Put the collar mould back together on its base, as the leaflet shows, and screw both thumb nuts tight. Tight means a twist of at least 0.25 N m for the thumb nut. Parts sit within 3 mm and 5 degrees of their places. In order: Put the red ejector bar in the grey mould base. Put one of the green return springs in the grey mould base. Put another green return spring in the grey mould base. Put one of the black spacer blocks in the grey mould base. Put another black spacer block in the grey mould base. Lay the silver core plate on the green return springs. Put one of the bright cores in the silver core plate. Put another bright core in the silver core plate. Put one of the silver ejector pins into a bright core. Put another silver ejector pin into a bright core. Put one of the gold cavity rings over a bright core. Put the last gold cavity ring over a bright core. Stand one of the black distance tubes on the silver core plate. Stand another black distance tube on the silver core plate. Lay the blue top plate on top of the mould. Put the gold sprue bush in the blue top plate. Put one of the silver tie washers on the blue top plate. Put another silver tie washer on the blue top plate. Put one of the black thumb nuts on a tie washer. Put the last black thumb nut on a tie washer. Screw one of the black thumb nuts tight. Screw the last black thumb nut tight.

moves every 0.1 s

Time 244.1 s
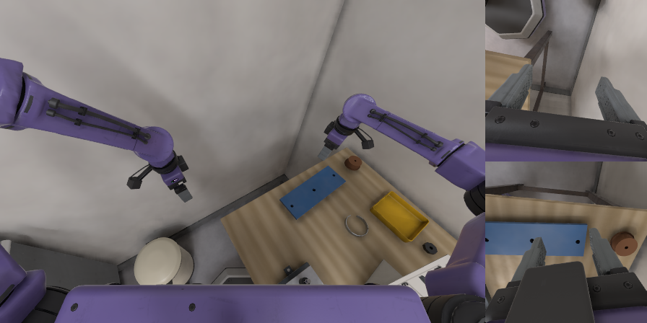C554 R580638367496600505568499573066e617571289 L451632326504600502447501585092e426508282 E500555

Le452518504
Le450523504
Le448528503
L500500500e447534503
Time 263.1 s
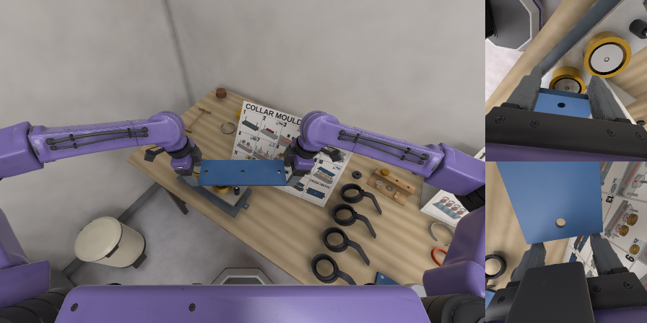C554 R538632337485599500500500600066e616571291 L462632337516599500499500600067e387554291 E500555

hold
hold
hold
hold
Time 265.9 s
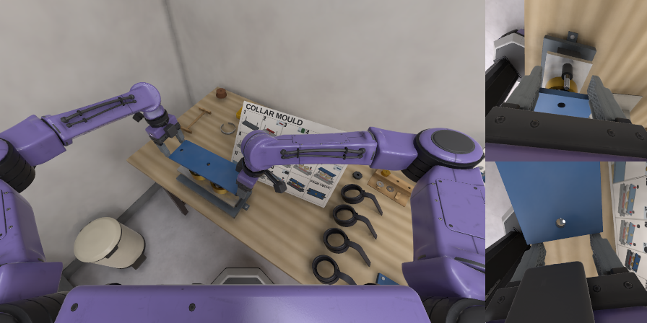C554 R502635327487599508551500586066e591568309 L437635366513599492551500586067e393562297 E500555

R489508499 L509510502
R493502501502502502500
hold
hold
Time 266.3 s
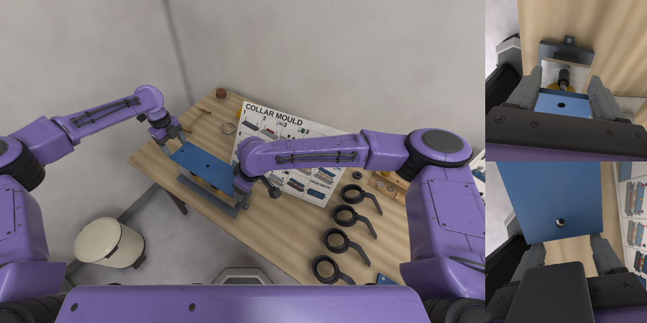C554 R501638326487599508554500584066e589568309 L437638367513599491554501584067e394564299 E500555

hold
R496498503 L510500496
R497499503 L511501496
R497502503 L511504496
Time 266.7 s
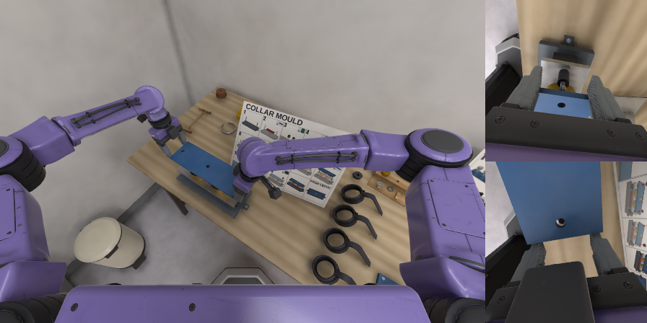C554 R501639326488599508555500584066e590569309 L437639368513599491554500584067e394564299 E500555

R497504503 L510506496
R496506503e501510499 L509507495
R495506504e501509500 L509507496e500504502
R495503504 L509504496
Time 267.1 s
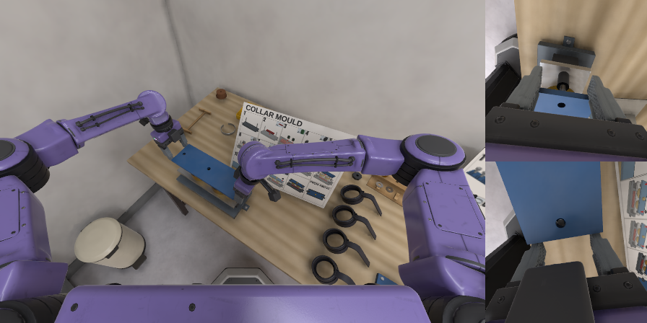C554 R501643326487599508554500584066e590572309 L437642368513599491554500584067e395566299 E500555

hold
hold
R495496503
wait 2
R495500503 L509502496
R495503503 L509506496499500497500
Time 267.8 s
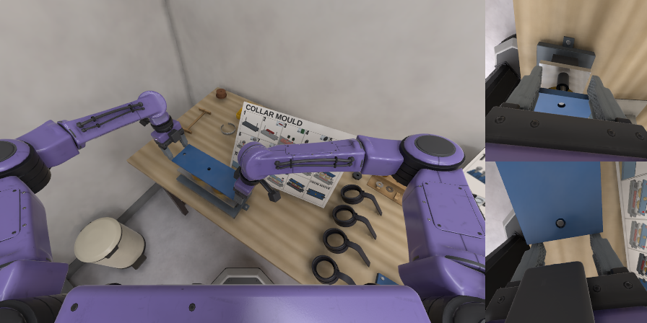C554 R501643326488599508555500584066e590572309 L437643368513599491554500584067e395566299 E500555

R495507503 L509509496
R495508504 L509511496
R495508504 L509510496
R495508503 L509510496
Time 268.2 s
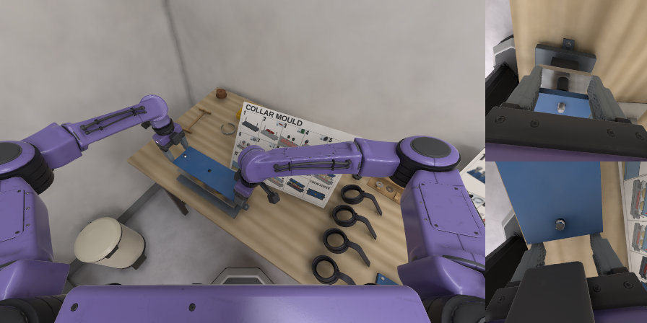C554 R501647326488599508554500584066e589574309 L437646368513599491554500584067e395568300 E500555

R496506503 L509508496
R496504503 L509506496
R495502503 L509504496
R495501503 L509502496
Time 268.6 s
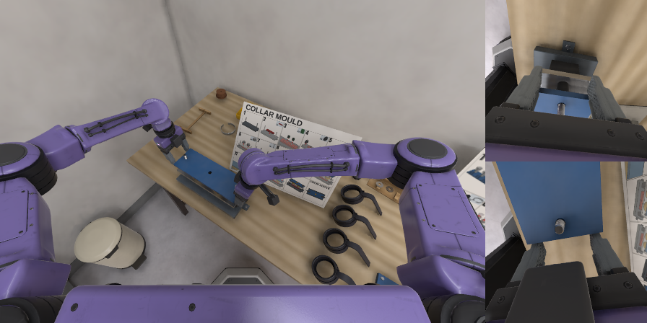C554 R501649326487599509554500584066e589575310 L437649368513599491554500584067e396569300 E500555

R495502503501500502500
hold
hold
hold
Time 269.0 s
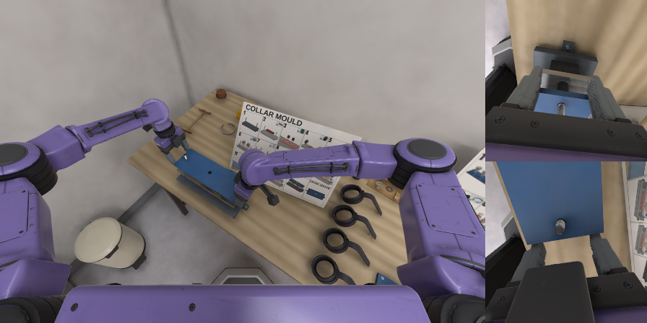C554 R501649326487599509554500584066e589575310 L437649368513599492554500584067e396569300 E500555

R499500501 L506501498
R503499499e506503497 L502501501
R506499497e511504495 L498500503
R509499495 L494500505
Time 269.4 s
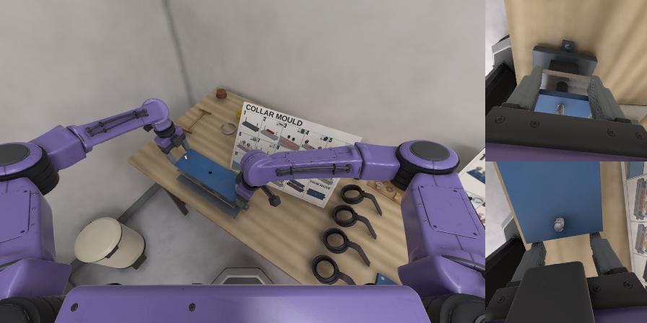C554 R502649326486599509554500584066e590576309 L437650368515598491554500584066e396570300 E500555

R510500493 L491499506
R510499494 L491498506
R506492496 L494491504501500501500
R505485499 L497482502501500502500
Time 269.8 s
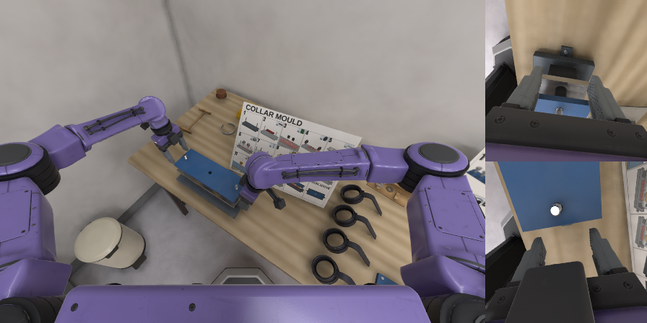C554 R505648324486598510554500584066e594576307 L435648370515598491554500584066e397570301 E500555

R508477500499502498500 L498469501504500505500
R517473500497503497500 L497459501506500509500e492478493
R531471502496505494500 L497457502507500511500
R544472504495506493500 L498461502507500511500
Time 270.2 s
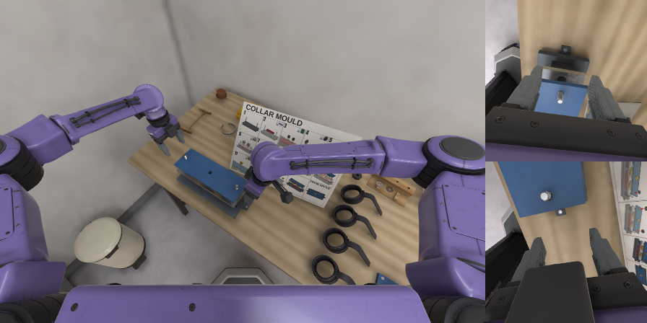C554 R511639324490599507557500582066e597569306 L434636371505600497554499584066e394563299 E500555

R552474505494507492500e530481481 L499475502
R554478506494507493500e531485478 L500487501502500504500
R548482505494506494500e525489480
R538487504496505495500e518491484
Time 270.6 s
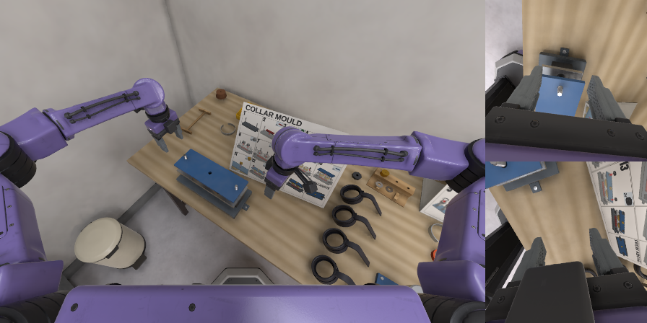C554 R528632326497600502563500577066e607564300 L433631371500600500554500584066e394559298 E500555

R524492502497503496500e511495490
hold
hold
hold
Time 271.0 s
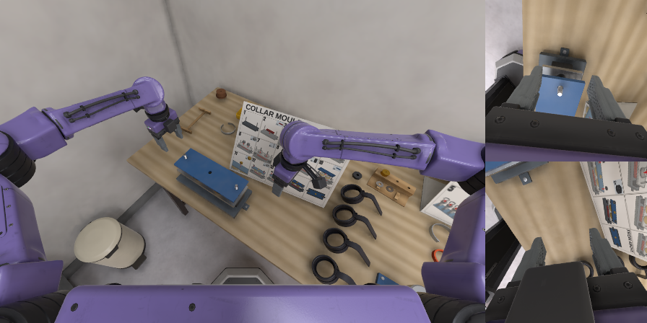C554 R532631327500600500565500576066e610562297 L433631371500600500554500584066e394559298 E500555

hold
B501500505
B503500519
L499500499 B506500539
R498500501 L497501500 B509500555
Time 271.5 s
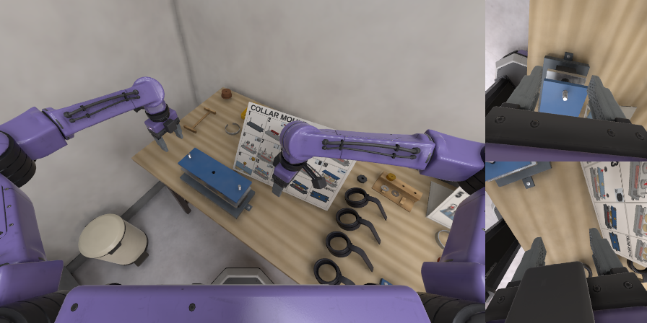C554 R532631327500600500565500576066e608562300 L433630371500600500554500584066e392559297 E500555

L496501500 B510501561
L497501500 B510500556
B507500542
B504500522
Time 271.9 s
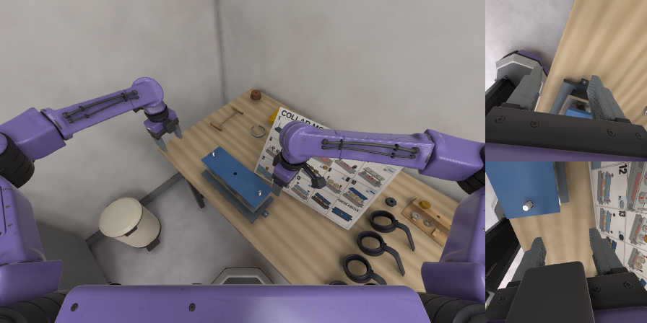C554 R532631327500600500565500576066e610562297 L433631370501600500554500584066e395559297 E500555

L504498499
hold
R502500499
R500500500
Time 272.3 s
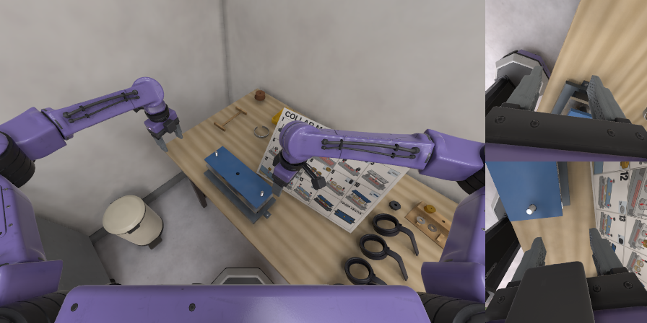C554 R532631327500600500565500576066e609562297 L433630371500600500554500584066e394559299 E500555

hold
L500500500
hold
hold
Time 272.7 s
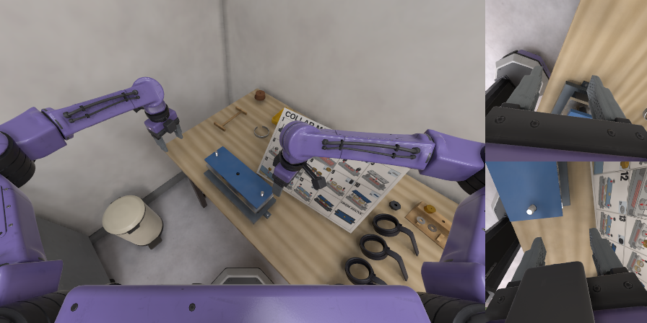C554 R532631327500600500565500576066e610562297 L433631371500600500554500584066e394559298 E500555

hold
hold
R504490500
R511480499500501500500
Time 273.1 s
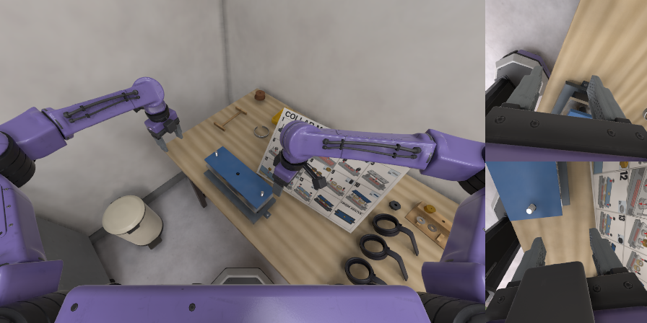C554 R533629327500600500565500576066e610562297 L433631371500600500554500584066e394559298 E500555

R525470499500502500500
R538466498
R551467497500502500500e534495459
R559469497500503500500e535500453
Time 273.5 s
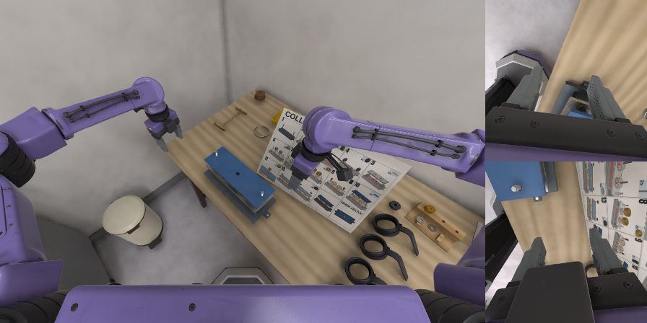C554 R545618326500600501567500575066e618558288 L433631371500600500554500584066e394559298 E500555

R563473496e534505449
R565475496499503499478e529507450
R566477496499503499500
R567479496499503499500
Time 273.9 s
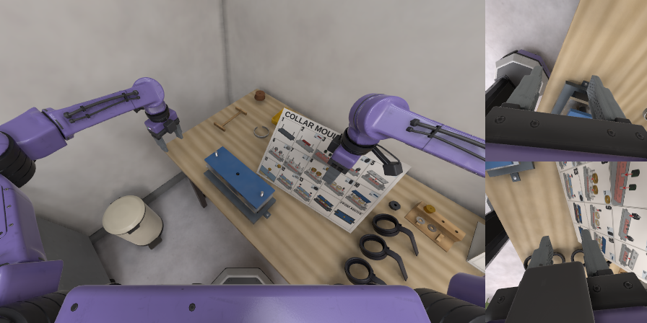C554 R566610325500600500569500572044e628560271 L433631371500600500554500584066e394559298 E500555

R568480497500503499500
R567481497
R567482497500503499500
R564484497
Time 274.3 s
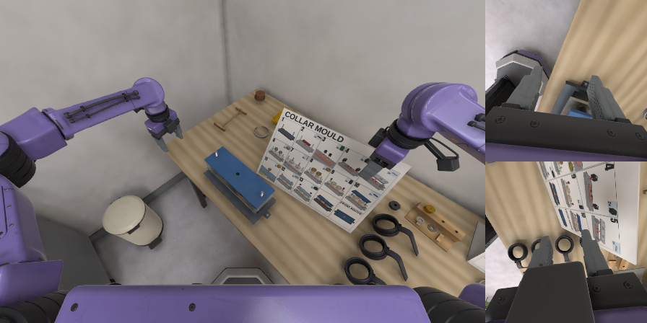C554 R588604324500600501571500570044e633564256 L433631371500600500554500584066e394559298 E500555

R557487497499503499500
R550489497
R546490497499502500500
R547490498500502500500
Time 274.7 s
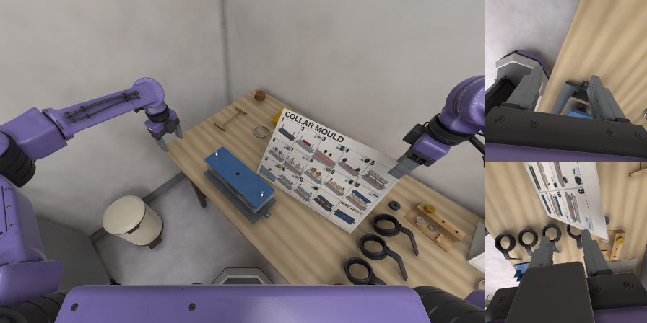C554 R603601324500600500573500569044e634566248 L433631371500600500554500584066e394559298 E500555

R553490498500502500500
R560490497500503499500
R566491496
R568493496500503499500
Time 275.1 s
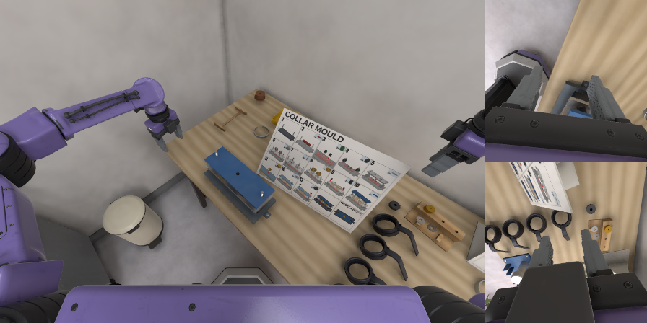C554 R625597323499600500575500567044e635568244 L433631371500600500554500584066e394559298 E500555

R569497496500503499500
R569501497500503499500
R569506497500503499500
R568512497500503499500
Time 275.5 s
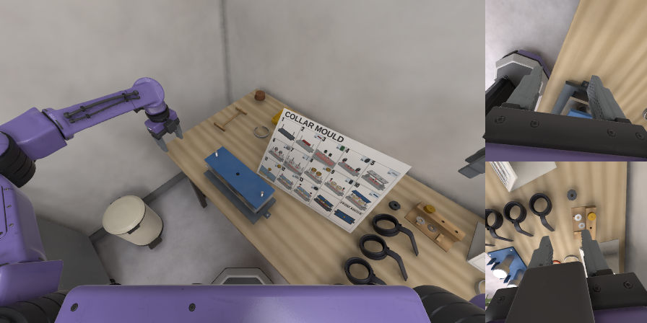C554 R648597322499600500577501564044e635569243 L433631371500600500554500584066e394559298 E500555

R565522496500503499500
R561531497500503499500
R552543497
R543552498500503499500
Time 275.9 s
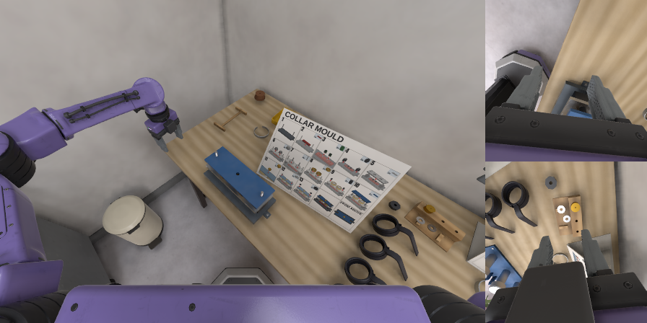C554 R667608321499600499579501562044e634568246 L433631371500600500554500584066e394559298 E500555

R530560499
R519565499501503498500
R509568500501503498500
R504568500
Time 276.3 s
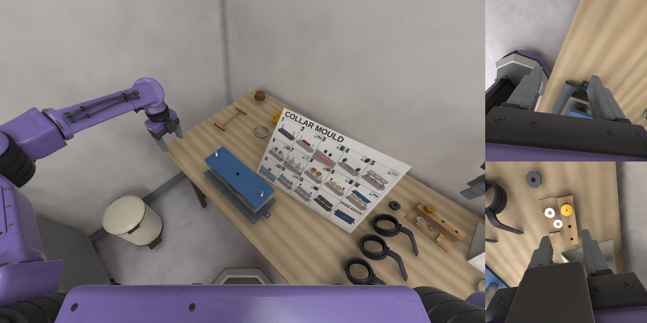C554 R673629321500600499581501559044e634569247 L433631371500600500554500584066e394559298 E500555

R501565500501502499500
R501559500501502499500
R500548500
R500536500501502500500
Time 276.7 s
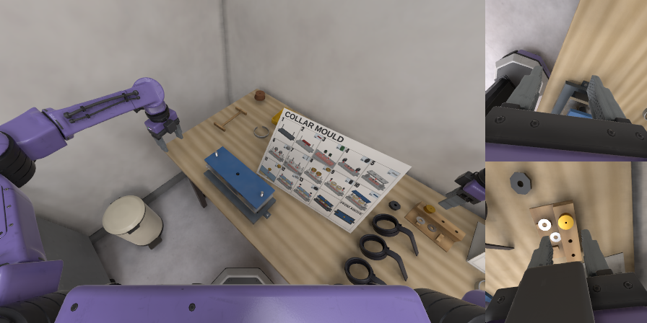C554 R674647321500600499582500557044e634570250 L433631371500600500554500584066e394559298 E500555

R499521500
hold
hold
hold
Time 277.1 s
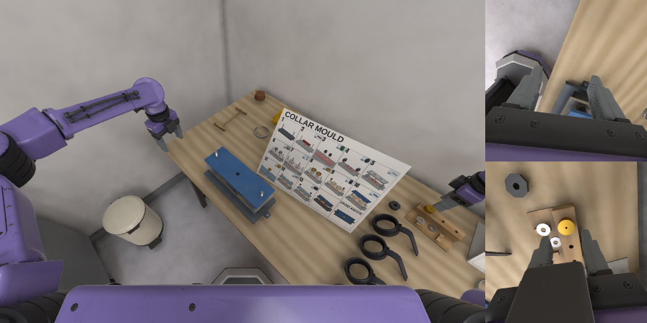C554 R674652321500600500583500556044e634570252 L433631371500600500554500584066e394559298 E500555

hold
R500511501
R500521501
R500531501
R500532501500500499500
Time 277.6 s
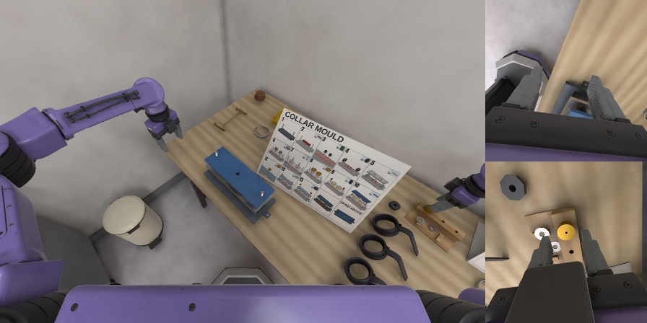C554 R674656321500600500583500556044e634570255 L433631371500600500554500584066e394559298 E500555

R500527501
R500519500e497507508
R500510499e500505503
hold
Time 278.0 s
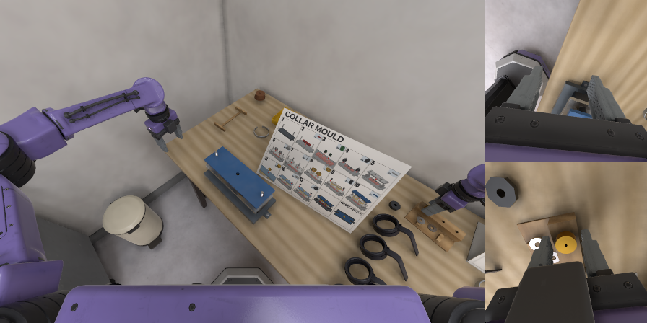C554 R674665321500600500582500557044e633571258 L433631371500600500554500584066e394559298 E500555

hold
hold
hold
R500500500500500500460
R500500500500500500460
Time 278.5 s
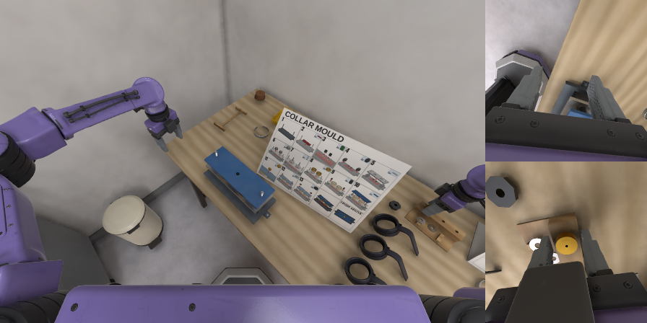C554 R674665321500600500583500557042e633571258 L433631371500600500554500584066e394559298 E500555

R500500500500500500460
R500500500500500500490
R500495500500500500490
R500486500500500500490
R500472500
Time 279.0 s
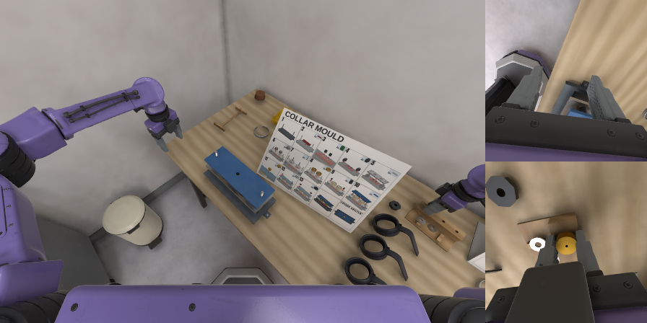C554 R674664321500600500582500557029e633571257 L433631371500600500554500584066e394559298 E500555

R500457500
R500445500
R500436499
R500432499
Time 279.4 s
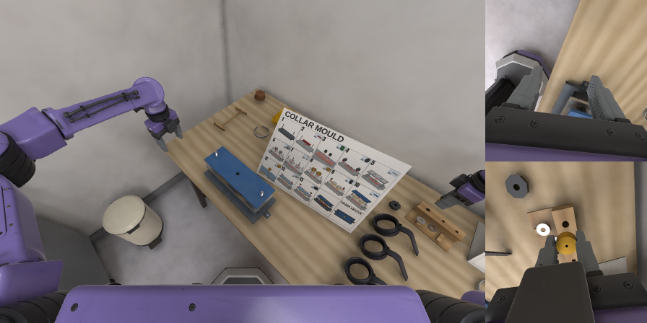C554 R674648321501600501582499557029e634570250 L433631371500600500554500584066e394559298 E500555

R500430499
R499430500
R498430500
R493431501
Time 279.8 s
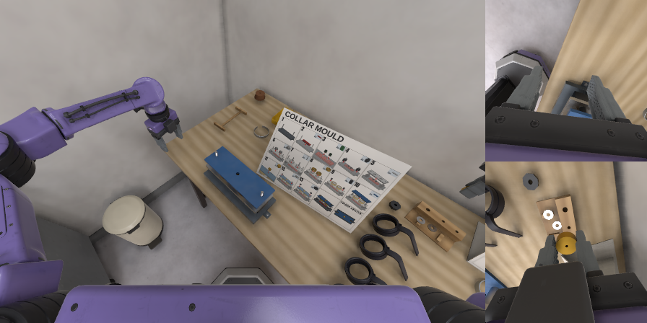C554 R674625321501600501583499556029e634569246 L433631371500600500554500584066e394559298 E500555

R485432502
R473438504
R460445506
R449456508
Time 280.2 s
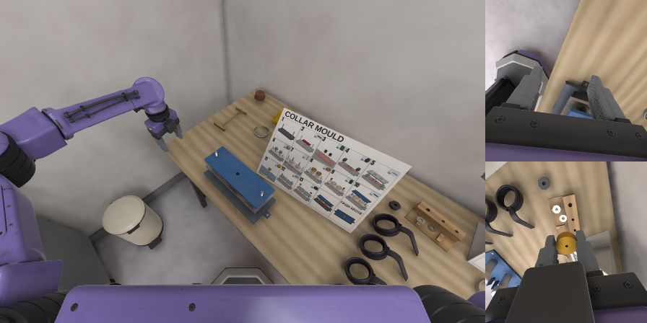C554 R668606322501600501583499556029e634568246 L433631371500600500554500584066e394559298 E500555

R440466509
R435477510
R432485510
R430492510
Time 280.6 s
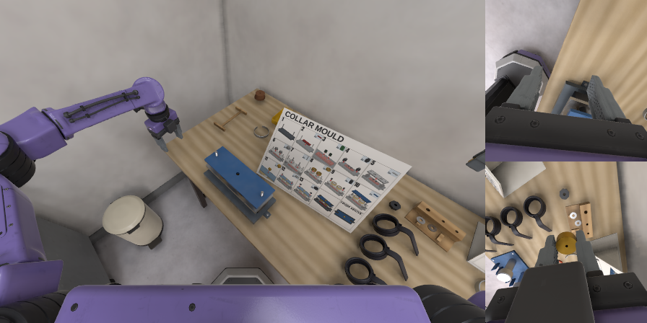C554 R647594325502600501583498556029e634567246 L433631371500600500554500584066e394559298 E500555

R429496510
R428501510
R429504510
R429507510
